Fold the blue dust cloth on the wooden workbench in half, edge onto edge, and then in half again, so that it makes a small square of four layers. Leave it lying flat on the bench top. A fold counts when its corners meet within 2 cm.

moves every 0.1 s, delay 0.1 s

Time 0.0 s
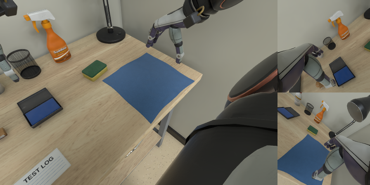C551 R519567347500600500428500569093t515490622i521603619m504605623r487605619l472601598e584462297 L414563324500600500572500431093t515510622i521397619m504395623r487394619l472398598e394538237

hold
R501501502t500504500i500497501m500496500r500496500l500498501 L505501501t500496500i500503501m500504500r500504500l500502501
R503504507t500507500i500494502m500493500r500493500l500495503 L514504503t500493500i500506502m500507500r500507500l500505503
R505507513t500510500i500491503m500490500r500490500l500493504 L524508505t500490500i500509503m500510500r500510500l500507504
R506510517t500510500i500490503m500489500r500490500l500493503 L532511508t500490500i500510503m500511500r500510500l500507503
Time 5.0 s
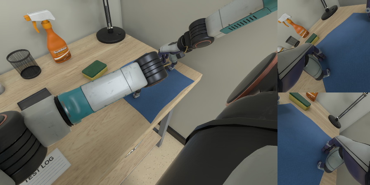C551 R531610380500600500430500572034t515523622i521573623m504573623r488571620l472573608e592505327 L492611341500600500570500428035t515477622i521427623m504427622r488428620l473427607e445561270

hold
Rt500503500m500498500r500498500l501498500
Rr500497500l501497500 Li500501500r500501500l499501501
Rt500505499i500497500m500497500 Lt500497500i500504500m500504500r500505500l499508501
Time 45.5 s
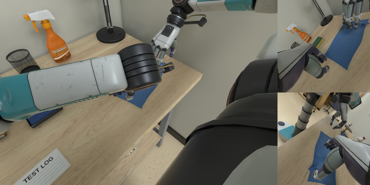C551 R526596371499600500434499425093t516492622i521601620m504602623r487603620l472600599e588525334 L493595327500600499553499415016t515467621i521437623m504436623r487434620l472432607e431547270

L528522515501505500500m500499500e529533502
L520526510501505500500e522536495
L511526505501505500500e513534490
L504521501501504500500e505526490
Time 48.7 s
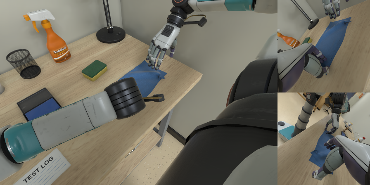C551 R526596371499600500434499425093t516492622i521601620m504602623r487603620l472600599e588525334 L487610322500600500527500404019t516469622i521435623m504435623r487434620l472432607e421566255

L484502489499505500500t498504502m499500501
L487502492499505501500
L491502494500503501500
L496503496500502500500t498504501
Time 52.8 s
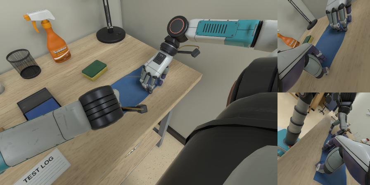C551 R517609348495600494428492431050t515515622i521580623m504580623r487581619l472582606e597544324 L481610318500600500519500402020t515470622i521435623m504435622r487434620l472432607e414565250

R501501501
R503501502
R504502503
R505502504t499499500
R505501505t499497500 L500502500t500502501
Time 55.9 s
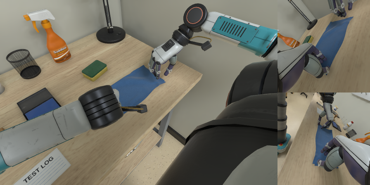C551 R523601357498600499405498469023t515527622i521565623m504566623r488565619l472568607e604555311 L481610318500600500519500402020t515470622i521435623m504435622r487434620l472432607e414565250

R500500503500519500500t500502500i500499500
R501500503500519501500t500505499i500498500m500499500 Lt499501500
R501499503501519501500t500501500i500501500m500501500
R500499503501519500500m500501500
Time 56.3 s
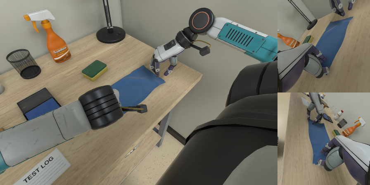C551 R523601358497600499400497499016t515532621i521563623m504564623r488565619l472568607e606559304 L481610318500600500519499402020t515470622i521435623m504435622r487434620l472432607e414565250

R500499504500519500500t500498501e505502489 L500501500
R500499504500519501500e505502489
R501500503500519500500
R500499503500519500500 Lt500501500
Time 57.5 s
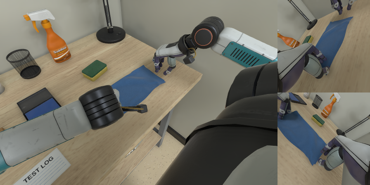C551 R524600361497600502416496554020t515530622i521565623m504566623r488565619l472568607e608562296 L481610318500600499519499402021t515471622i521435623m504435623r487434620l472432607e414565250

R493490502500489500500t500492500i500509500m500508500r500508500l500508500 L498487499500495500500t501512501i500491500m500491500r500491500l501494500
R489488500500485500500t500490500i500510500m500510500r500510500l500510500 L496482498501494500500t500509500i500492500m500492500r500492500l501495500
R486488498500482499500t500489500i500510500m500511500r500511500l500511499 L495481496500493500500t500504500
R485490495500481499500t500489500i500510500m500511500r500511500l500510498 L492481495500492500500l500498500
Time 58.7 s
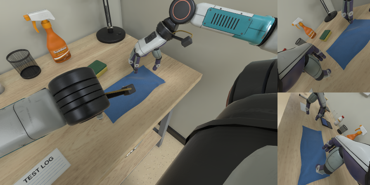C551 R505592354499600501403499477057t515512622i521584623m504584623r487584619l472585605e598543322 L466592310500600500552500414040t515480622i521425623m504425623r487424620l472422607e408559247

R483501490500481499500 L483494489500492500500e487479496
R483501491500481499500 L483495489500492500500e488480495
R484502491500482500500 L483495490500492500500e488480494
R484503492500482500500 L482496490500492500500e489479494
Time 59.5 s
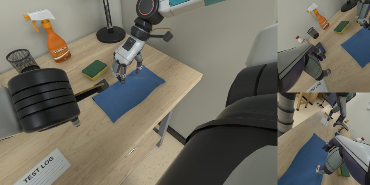C551 R492595347500600501427501431057t515512622i521584623m504584623r487584619l472585605e575513341 L453589302500600500570500428040t515480622i521425623m504425623r487424620l472422607e398543242

R499500499
hold
hold
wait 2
R502510499
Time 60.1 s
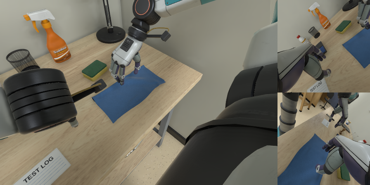C551 R491595347500600501428501430057t515512622i521584623m504584623r487584619l472585605e574513341 L452589301500600500570500429040t515480622i521425623m504425623r487424620l472422607e398542242

R504521498
R504527498 L500500500
R502528499
R501522499499501501500
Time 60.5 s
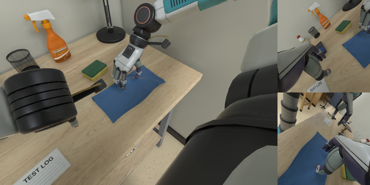C551 R492604347501600500428501430057t515512622i521584623m504584623r487584619l472585605e571515343 L452589302500600500570500429040t515480622i521425623m504425623r487424620l472422607e398542242

R501515500
R501507500
hold
hold
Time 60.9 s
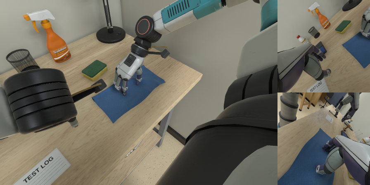C551 R493610347500600500428499431057t515512622i521584623m504584623r487584619l472585605e570517344 L452589302500600500570500429040t515480622i521425623m504425623r487424620l472422607e398542242

hold
hold
R500500499
R500501499
R500502500
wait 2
R500502499500500500500
Rt500499500
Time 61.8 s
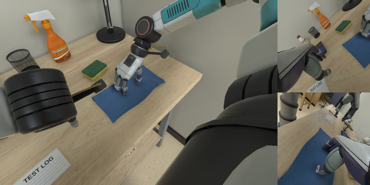C551 R492610347500600500428500431058t515511622i521584623m504584623r487584619l472585605e570516344 L452589302500600500570500429040t515480622i521425623m504425623r487424620l472422607e398543242

hold
hold
R501501500t500504500i500499500m500497500r500496500l500497501
Rt500505500i500497500m500495500r500495500l500496501
R501502500m500495500r500495500l500495501
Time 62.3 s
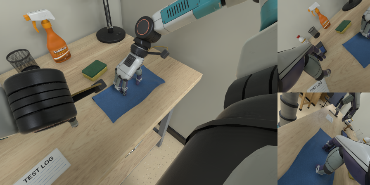C551 R492610347500600500428500431055t515512622i521583623m504582623r487581619l472583606e570516344 L452589302500600500570500429040t515480622i521425623m504425623r487424620l472422607e398543242

Ri500498500m500495500r500495500l500496501
Rt500504500i500497500m500495500r500495500
Rm500495500r500495500l500498500
Rt500504500m500495500r500495500l500496501
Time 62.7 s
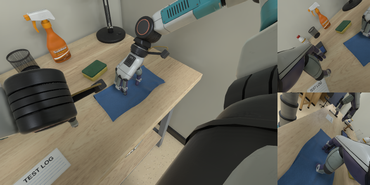C551 R493610347500600500428500431049t515514622i521579623m504576623r487575619l472579607e570517344 L452589302500600500570500429040t515480622i521425623m504425623r487424620l472422607e398543242

Rt500505500i500498500m500495500r500495500l500495501
R500501499t500505500i500498500m500495500r500495500l500492501
Rt500505500i500497500m500495500r500495500
R501502499t500505500i500495500m500495500r500495500l500497500
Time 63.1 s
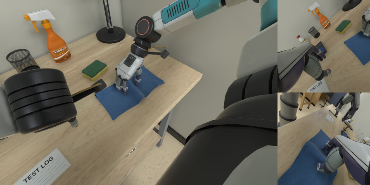C551 R492610347500600500428500431041t515518622i521577623m504571623r488568619l472571608e570517344 L452589302500600500570500429040t515480622i521425623m504425623r487424620l472422607e398543242

Rt500505500i500493500m500495500r500495500
Rt500505500i500492500m500495500r500495500
Rt500506500i500492500m500495500r500495500
Rt500506500i500493500m500495500r500495500l500505500
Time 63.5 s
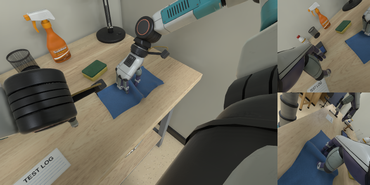C551 R493610347500600500428500431030t515521622i521568623m504565623r488562619l472570608e570517344 L452589302500600500570500429040t515480622i521425623m504425623r487424620l472422607e398543242

Rt500506500i500492499m500495500r500495500
Rt500506500i500493499m500495500r500495500
Rt500506500i500495499m500495500r500495500
Rt500507500i500495499m500495500r500495500
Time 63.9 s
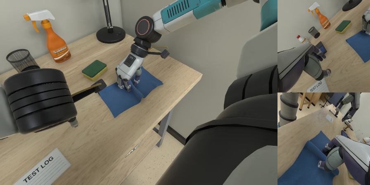C551 R493610347500600500428500431017t514526622i521559622m504558623r488556620l472575608e570517344 L452589302500600500570500429040t515480622i521425623m504425623r487424620l472422607e398543242

Rt501507500i500496499m500495500r500495500
Rt501507500i500496499m500494500r500495500
Rt501506500i500496499m500494500r500495500
Rt500506500m500494500
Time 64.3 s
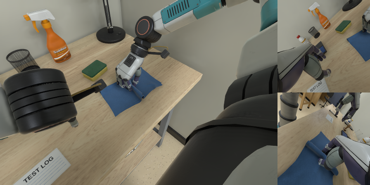C551 R492610347500600500428500431004t515533622i521554621m504551623r487549620l472575608e570517344 L452589302500600500570500429040t515480622i521425623m504425623r487424620l472422607e398543242

Rt500506500i500496499
Rt500506500i500496499
Rt501508498m500497499
Rt502518493i499492497m501494497
Rt503526488i498488495m501491496l501499500
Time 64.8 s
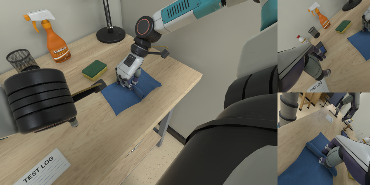C551 R492610347500600500428500431000t515536623i521551620m504549624r487548620l472575608e570516344 L452589302500600500570500429040t515480622i521425623m504425623r487424620l472422607e398543242

R500502500t503527487i498487494m501491495
hold
Rl500499500
R501502499
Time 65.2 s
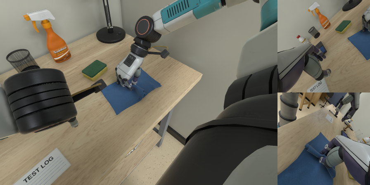C551 R492610347500600500428500431000t515537622i525548619m504549624r488547620l473574608e570517344 L452589302500600500570500429040t515480622i521425623m504425623r487424620l472422607e398543242

Ri495491496l500499500
Rl500498500
R500498500t503522490i495493497m501492496
R501494500t502519492i495495498m501493497
R501488499t502517493m501494497l500499500
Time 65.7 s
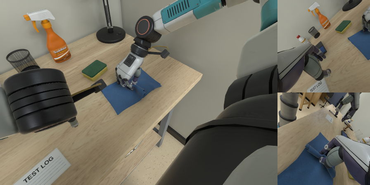C551 R492609347500600500428500431000t514538622i524548619m504549624r487547620l473571608e571516344 L452589302500600500570500429040t515480622i521425623m504425623r487424620l472422607e398542242

R500480499t503516494i498495498
R500474499t503515495l500499500
R500472500t503514495m500494497l500499500
R500475500t502513495i499495498
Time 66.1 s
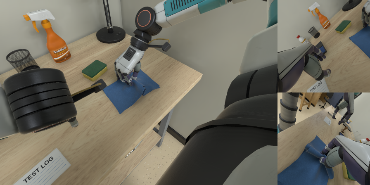C551 R493600347500600500428500431000t514538623i522549619m504550624r487547620l472570608e575515341 L452589302500600500570500429040t515480622i521425623m504425623r487424620l472422607e398542242

R500480500l500499500
R500487499
Rm501495498
Rt503512496l500499500
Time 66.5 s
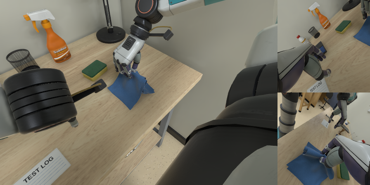C551 R493593347500600500428500431000t514538622i522549619m503549624r487547620l472569608e577514340 L452589302500600500570500429040t515480622i521425623m504425623r487424620l472422607e398542242

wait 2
Rl500499500
hold
R501498501
R503491503l500499500
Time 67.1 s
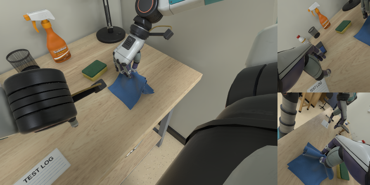C551 R493592347500600500428500431000t514537623i522549619m503549624r487547620l472568608e577514340 L452589302500600500570500429040t515480622i521425623m504425623r487424620l472422607e398542242

R506484506
R511478510
R516476515500500499500
R520479519
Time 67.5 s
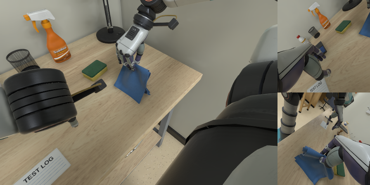C551 R497584351500600500428500431000t514537623i522549619m503549624r487547620l472567608e583516337 L452589302500600500570500429040t515480622i521425623m504425623r487424620l472422607e398542242

R522484521
R523491522
R521496520
R516500514
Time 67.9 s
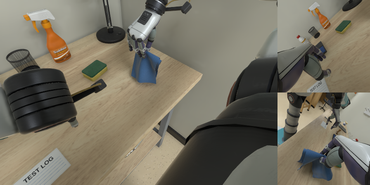C551 R507579361500600500428500431000t514537623i522549619m503549624r487547620l472567608e587521335 L452589302500600500570500429040t515480622i521425623m504425623r487424620l472422607e398543242

R510501509
R505501504
R501500501
hold
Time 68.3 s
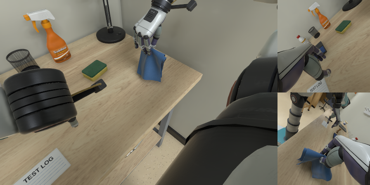C551 R510580363500600500428500431000t514537623i522549619m503549624r487547620l472567608e587522334 L452589302500600500570500429040t515480622i521425623m504425623r487424620l472422607e398543242

hold
hold
hold
hold
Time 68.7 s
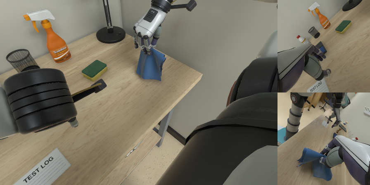C551 R510580363500600500428500431000t514537623i522549619m503549624r487547620l472567608e587521334 L452589302500600500570500429040t515480622i521425623m504425623r487424620l472422607e398542242

hold
hold
hold
hold
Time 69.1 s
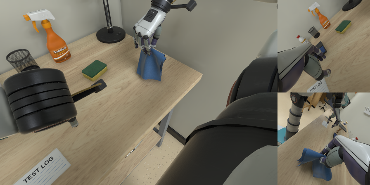C551 R510580363501600500428500431000t514537623i522549619m503549624r487547620l472567608e587521334 L452589302500600500570500429040t515480622i521425623m504425623r487424620l472422607e398542242

hold
hold
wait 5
R494502493
R486504486
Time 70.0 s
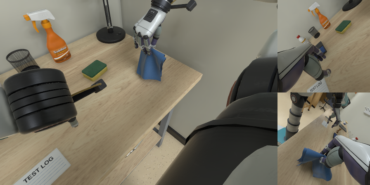C551 R509580363500600500428500431000t514537623i522549619m503549624r487547620l472567608e587521335 L452589302500600500570500429040t515480622i521425623m504425623r487424620l472422607e398542242

R479506480
R475509476
R475512474502500499500
R475514475503500498500
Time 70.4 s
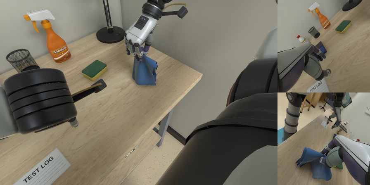C551 R500583354501600500428501431000t514537623i522549619m503549624r487547620l472567608e582516337 L452589302500600500570500429040t515480622i521425623m504425623r487424620l472422607e398542242

R476518476504500497500
R477523478504500496500
R478525479504500496500
R479524479505500496500
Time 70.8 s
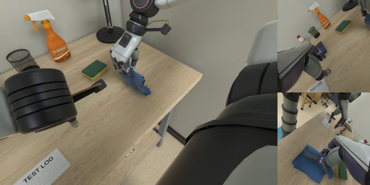C551 R489592344508600506428510431000t514537623i522549619m503549624r487547620l472567608e569507343 L452589302500600500570500429040t515480622i521425623m504425623r487424620l472422607e398542242

R479524479505501496500
R478524479505501497500
R479522480505500497500
R481519481504500496500
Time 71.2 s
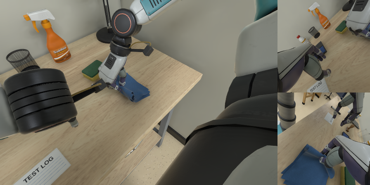C551 R480603335514598513429519433000t514537623i522549619m503549624r487547620l472567608e550501347 L452589302500600500570500429040t515480622i521425623m504425623r487424620l472422607e398542242

R484512484503500497500
R489505489503500498500t502512496i499496499
R495501495t502507497i499500500m501500499r500504500
Rt502499498i499509502m501509499r500512501
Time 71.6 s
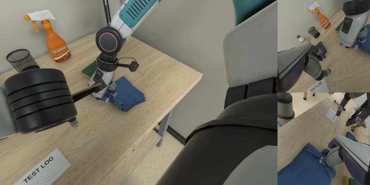C551 R474608329519597518430526434000t514537623i522550620m503549624r487548620l472567608e536497347 L452589302500600500570500429040t515480622i521425623m504425623r487424620l472422607e398542242

R500498500t501493499i500514503m501514500r500514500
Rt501492500i500513502m500513499r500512500
R500498500r500508499
hold
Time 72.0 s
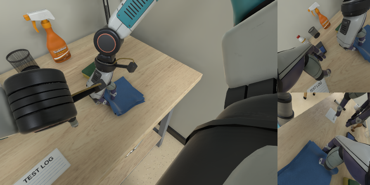C551 R474607329519597518430526434017t515531622i521564623m504563623r487563620l472567608e537497347 L452589302500600500570500429040t515480622i521425623m504425623r487424620l472422607e398543242

R501499500
hold
Ri500499500
hold
R500498499t500499500i500501500m500501500r500501500l500502500
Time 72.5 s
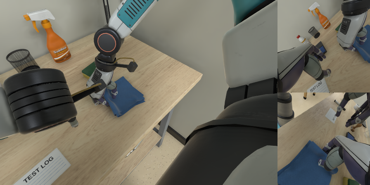C551 R474607330519597518430526434020t515530622i521565623m504565623r487566619l472567608e537497346 L452589302500600500570500429040t515480622i521425623m504425623r487424620l472422607e398543242

R498491498499500501500t500495500i500505500m500505500r500505500l500505500
R497483497498500502500t500492500i500508500m500508500r500508500l500508500
R498473497498500502500t500492500i500508499m500508500r500508500l500508499
R501466499497500503500i500505499e525493495
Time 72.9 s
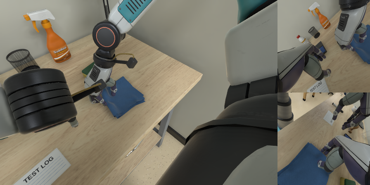C551 R473600328516597516429523433035t515523622i521573624m504573623r487573619l472575608e542496346 L452589302500600500570500429040t515480622i521425623m504425623r487424620l472422607e398543242

R505465504497500503500e530495494
R510467509497499503500
R515471514496500503500
R519476518496500503500
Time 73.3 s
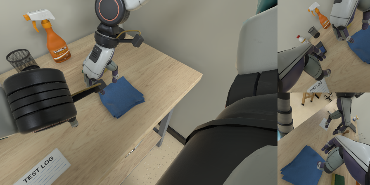C551 R477585332511599511428515432039t515521622i521575623m504575623r487576619l472577607e558496343 L452589302500600500570500429040t515480622i521425623m504425623r487424620l472422607e398542242

R522482520497500503500
R521488520497500502500
R517493516498500501500
R511497511498500501500
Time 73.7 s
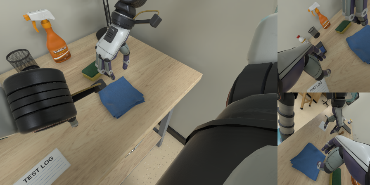C551 R486580340507600507428509431039t515521622i521575623m504575623r487576619l472577607e572504340 L452589301500600500570500429040t515480622i521425623m504425623r487424620l472422607e398542242

R505499505
R502500502500500500500
R500500500
hold
